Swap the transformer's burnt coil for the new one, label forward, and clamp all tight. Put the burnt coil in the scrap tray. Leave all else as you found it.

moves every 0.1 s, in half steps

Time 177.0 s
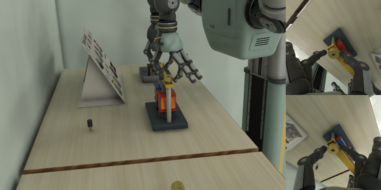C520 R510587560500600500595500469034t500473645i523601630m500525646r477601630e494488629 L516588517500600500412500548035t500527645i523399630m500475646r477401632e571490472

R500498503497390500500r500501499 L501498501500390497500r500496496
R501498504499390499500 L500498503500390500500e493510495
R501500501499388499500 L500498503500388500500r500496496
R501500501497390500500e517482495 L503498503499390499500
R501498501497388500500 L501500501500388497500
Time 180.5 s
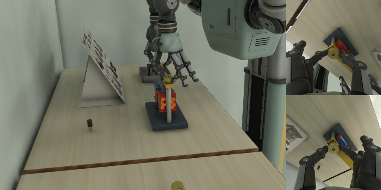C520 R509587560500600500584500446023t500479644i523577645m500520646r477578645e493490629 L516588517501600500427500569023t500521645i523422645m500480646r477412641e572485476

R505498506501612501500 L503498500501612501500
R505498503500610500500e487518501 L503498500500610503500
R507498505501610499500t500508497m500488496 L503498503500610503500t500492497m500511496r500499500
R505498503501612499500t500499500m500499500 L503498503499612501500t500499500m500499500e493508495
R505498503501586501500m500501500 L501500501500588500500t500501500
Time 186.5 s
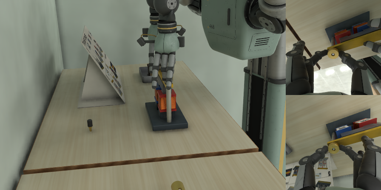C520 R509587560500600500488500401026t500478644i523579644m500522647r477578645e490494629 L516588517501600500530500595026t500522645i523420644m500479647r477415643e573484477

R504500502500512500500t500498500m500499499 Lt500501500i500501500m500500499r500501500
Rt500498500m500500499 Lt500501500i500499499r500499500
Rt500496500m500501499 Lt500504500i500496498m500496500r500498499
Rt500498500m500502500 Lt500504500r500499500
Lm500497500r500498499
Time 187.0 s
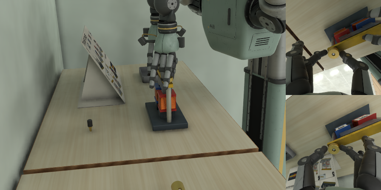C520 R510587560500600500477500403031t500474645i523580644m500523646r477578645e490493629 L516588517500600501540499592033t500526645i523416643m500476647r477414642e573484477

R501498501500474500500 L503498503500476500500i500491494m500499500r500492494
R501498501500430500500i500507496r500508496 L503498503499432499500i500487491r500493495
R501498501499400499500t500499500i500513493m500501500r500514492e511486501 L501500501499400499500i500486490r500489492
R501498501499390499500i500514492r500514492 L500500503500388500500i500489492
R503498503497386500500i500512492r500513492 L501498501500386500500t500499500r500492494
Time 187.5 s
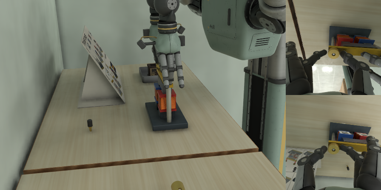C520 R510587560501600500540500409033t500474645i523591638m500525646r477589639e492491629 L516589517500600500476500597036t500528645i523401633m500475647r477405636e572487475

R503498503497388500500i500511492r500510493e513482499 L501498501499390499500i500497497r500496496e492510494
R500500503500390500500r500508494 L501498501499390499500i500498498r500496496
R501498501500390500500i500505495r500507495 L501498504500390500500
R501498501499390499500t500499500i500502498r500505496e514484498 L503498503500388500500i500496496r500493493e495512494
R501498501497390500500 L501498501499388499500
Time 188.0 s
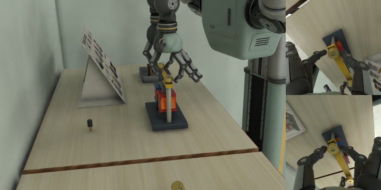C520 R510587560501600500599499488034t500473645i523601630m500525646r477602630e496486629 L516588517500600501404500529035t500527645i523400631m500475647r477403634e571490472

R503500503497388500500 L501498501499388499500
R503500503497390500500e517482498 L501500501501390499500i500497498r500496496e495512494
R500498503499388499500 L501498501500388500500r500496496
R501498501500388500500 L501498501499390499500i500497497
R501498501497390500500e517482495 L503500503499390499500i500499499r500496496e493512495
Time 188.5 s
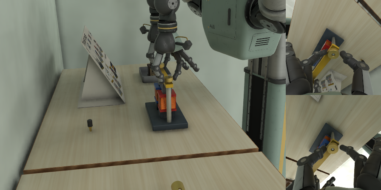C520 R510587560500600500560500580035t500473645i523602629m500525646r477602629e500481629 L516588517500600500426500433035t500527645i523398630m500475647r477402633e570493471

R501498501497388500500 L501498501500388500500
R503498503499390499500 L503498503500390500500
R503500503499388499500e519484494 L503498503501388499500e493512495
R501500501497388500500 L501500501500388497500r500496496e497498503
R500498503497390500500 L501498501499390499500e501488510
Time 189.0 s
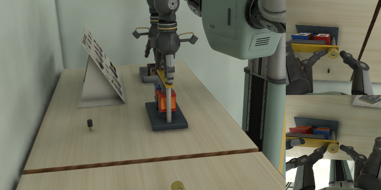C520 R510587560500600500462500593035t500473645i523602629m500525646r477602629e506476628 L516589517501600501520500402035t500527645i523398629m500475647r477402633e569495469

R501498504499388499500t500503500m500497500 L503498503499388499500t500496500m500504500
R503498503499388499500t500504500m500496500 L503498503500388500500t500494500m500505500e497506497
R501498501499416501500 L501498501500416500500m500505500
R501498501499460501500t500504500m500496500 L501498501500460500500t500494500m500505500
Rt500504500m500501500 Lt500497499m500506498
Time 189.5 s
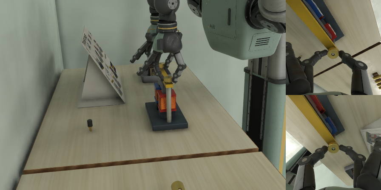C520 R510587560500600500407500537028t500476645i523602629m500522646r477602629e510473627 L516588517500600500585500447027t500522645i523398629m500478647r477402633e569496469

R501500501500502500500t500504500 L501498501500502500500t500491497i500505504m500515495r500498498
R501500501500528500500t500501500m500496499 L501500501500528500500t500486494i500506505m500523490r500501501
R501498501500572500500t500507498i500496503m500487496r500496503 L501500501500570500500t500485494i500506505m500524490r500504503e500492506
R501498501500602500500t500511496i500494505m500480493r500494505e480514505 L501498501500600500500t500484494i500506505m500525490r500505504
R501498501501610501500t500513495i500494505m500480493r500494505 L503498503500610503500i500506505r500505504
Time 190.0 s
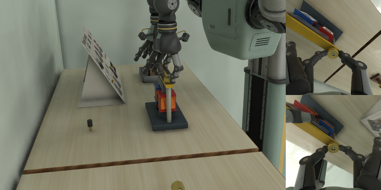C520 R510587560501600500432501573024t500478645i523599632m500520646r477599632e507475628 L516589517501600500554500416023t500520645i523404635m500479646r477406636e569494470

R501498501501612501500t500514494i500494505m500479492r500494505 L503498503500612503500i500507505r500505504
R501498501501612501500t500516494i500494505m500479492r500494505 L503498503500612500500i500507504e501488510
R500498503501612501500t500515494i500493505r500493505e481518503 L503498503500614500500
R498498504501612501500i500493504r500493504 L503498503500612500500i500505503
R498498504501612501500t500514495i500493504r500493504 L503498503499610501500i500507504
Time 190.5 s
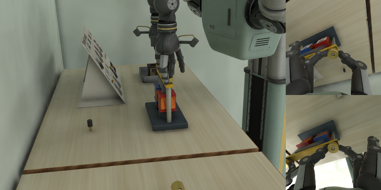C520 R510587560500600500527500596023t500478644i523590639m500519646r477590639e502480628 L516589517501600501455501410023t500521645i523413640m500480646r477412641e570492472

R500498506501612501500t500515494i500493504r500493504e480516502 L503498503499612501500e501486510
R500498506503612500500i500493504r500493504 L503498503501612501500
R501498507503610500500t500515495i500493504r500493504e483516502 L504498502500610500500e504486510
R501498507501612501500 L504498502499610501500i500502501
R501498507501612501500 L504498502499612501500
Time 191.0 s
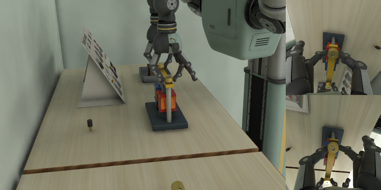C520 R510587559500600500594500534023t500478644i523581644m500519646r477581644e497485629 L515589517501600501401501483023t500521645i523419644m500480646r477413641e571488474

R502498509503610500500e484518501 L504498502500610500500e501488510
R502498509503612500500e487516501 L504498502501612501500
R505498509503610500500e486516502 L504498502500610503500
R505498509501610499500e486518502 L504498502500610503500e495508497
R507498507500612500500e486518502 L503498503499612501500
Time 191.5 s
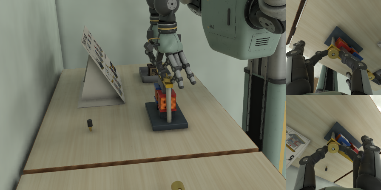C520 R509587560500600499571499429024t500478645i523579645m500520646r477579645e493489629 L516589517500600501443500582023t500521645i523420645m500480646r477413641e572486476

R505498506503610500500e486520499 L501498501500610500500
R508498506503608500500t500508497m500489496e486520496 L504498502501610501500t500491497m500512496r500499500e496500501
R508498506503610500500t500499500m500499500e487518498 L504498502500612503500t500499500m500501500e495512491
R508500503500586500500m500499500e490516498 L503498500500586503500t500501500m500499500
R507498502500540500500t500499500m500499500 L501498501500540500500t500501500
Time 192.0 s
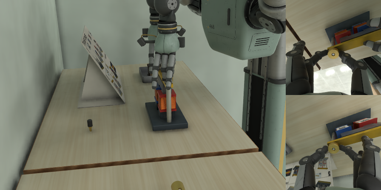C520 R509587560500600500482500402026t500478645i523579645m500522647r477579645e490494629 L516589517500600500535500594026t500523645i523420645m500479647r477413641e572486475

R503498503500512500500t500499500m500500499 Lt500501500
Rt500498500m500500499 Lm500499500
Rt500496500m500502499 L501500501500500500500t500504500m500497500
Rt500497500m500502500 Lt500504499m500496499
Rm500502500 Lm500498499
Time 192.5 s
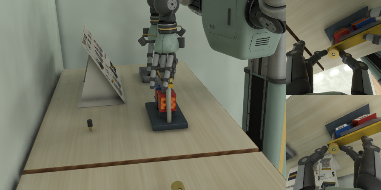C520 R510587560500600500477500403031t500475645i523579645m500523646r477579645e490494629 L516589517501600500540499592031t500525645i523420645m500477647r477412641e572486475

Ri500507496r500507496 Lt500502500i500489494m500499500r500493495
R503500503500476500500t500499500i500514492r500514492 L501498501500476500500i500484490r500489492
R501500501500434500500i500517489r500514492 L500498503500434500500i500483489r500489492
R501498501500406500500i500513491r500513491e511484498 L500498503500406500500i500489492r500492493
R501498501499398499500i500511492r500509493 L501498501499398499500i500492493r500495496
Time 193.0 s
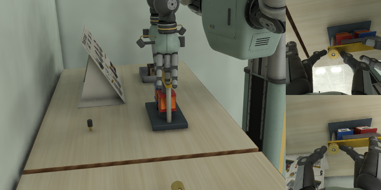C520 R510587560500600500519500402034t500473645i523595635m500525646r477594637e491492629 L515589517500600501499499600035t500528645i523403634m500475646r477401632e571488474

R504498502499396499500i500507494r500507494 L504498502499396499500i500495495r500497497e495510494
R503498503497394500500i500505496r500506495 L503498503500394500500
R501498504497396500500e516480499 L503498503500396500500i500497498
R501500501499396499500 L501498501499396499500r500496496
R501498501500396500500r500501499 L501500501499396499500r500496496e492510497
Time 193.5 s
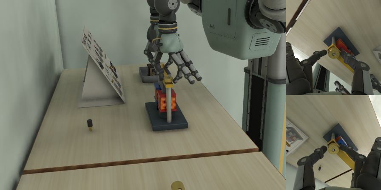C520 R510587560500600500588499452034t500473645i523603629m500525646r477602630e495487629 L516589517500600500422500563035t500528645i523397629m500475646r477401632e570492472

R501498501499396501500 L500500503500396500500r500497498
R501498501497394500500t500503500m500497500e516484499 L501498501500394500500t500496500m500503500r500497497
R503500503499394499500t500505500m500496500 L501498501499394499500t500494500m500505500
R501498501500418500500 L501498501499418499500e494504500
R501498501t500499500m500496500 L503498503500460500500t500494500m500505500
